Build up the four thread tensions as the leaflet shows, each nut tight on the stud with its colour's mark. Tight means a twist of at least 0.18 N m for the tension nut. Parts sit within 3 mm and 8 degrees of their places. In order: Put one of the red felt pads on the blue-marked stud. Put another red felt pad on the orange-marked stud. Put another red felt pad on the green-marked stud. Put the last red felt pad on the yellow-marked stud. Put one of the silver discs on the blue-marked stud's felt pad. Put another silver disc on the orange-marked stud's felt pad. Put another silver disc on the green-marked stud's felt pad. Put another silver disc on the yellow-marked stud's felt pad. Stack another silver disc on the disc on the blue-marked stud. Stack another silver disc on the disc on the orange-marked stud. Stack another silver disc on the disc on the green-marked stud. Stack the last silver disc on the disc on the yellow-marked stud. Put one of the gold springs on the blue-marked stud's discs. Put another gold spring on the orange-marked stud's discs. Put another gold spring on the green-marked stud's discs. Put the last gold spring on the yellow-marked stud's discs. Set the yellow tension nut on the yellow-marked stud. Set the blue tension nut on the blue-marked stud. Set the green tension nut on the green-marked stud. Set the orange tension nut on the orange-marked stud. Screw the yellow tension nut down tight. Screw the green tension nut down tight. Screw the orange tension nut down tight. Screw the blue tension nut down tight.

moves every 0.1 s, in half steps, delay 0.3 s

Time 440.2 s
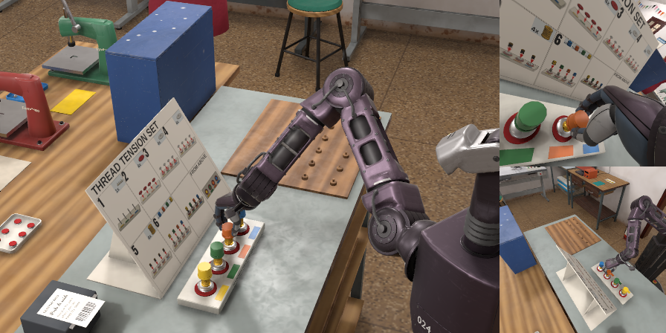C535 R480763566500600500443500582021t512521604i521556605m505555605r492535547l482535543e544676567

R495498496
Rt506528489i498483494m500488495
Rt505522492i498487496m500491496
Rt502508498i499496499m500497499
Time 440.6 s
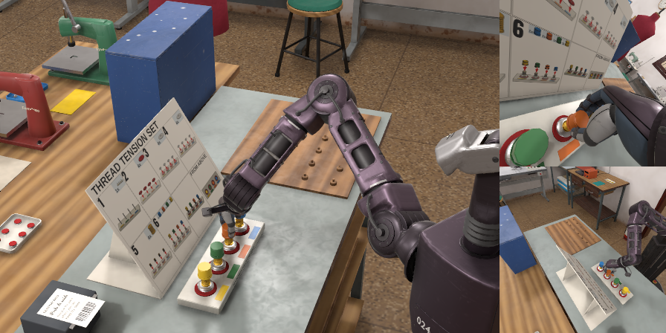C535 R480764566501600500475500597021t512522604i520556605m505555605r491536547l482535543e536679565

Rt500499500i499501500m500501500
Rt500497500i500503500m500503500
Rt501495500i500505500m500505500
Rt501489500i500512500m501513500r500500503l500500502
Rt501491500i500509500m501513500r500499503l500499503
Rt500495500m501507500r500498506l500498505
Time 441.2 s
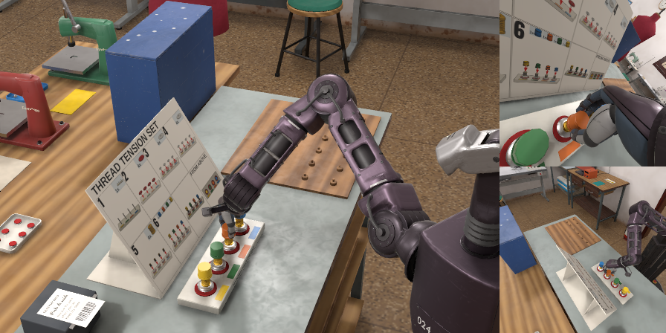C535 R480763566500600500475500597027t511519604i520559606m504558605r491536547l482535543e536679565

Rt500499500m500501500r500500503l500499503
Rm500498500r500500503l500500503
hold
Rr500500502l501500502
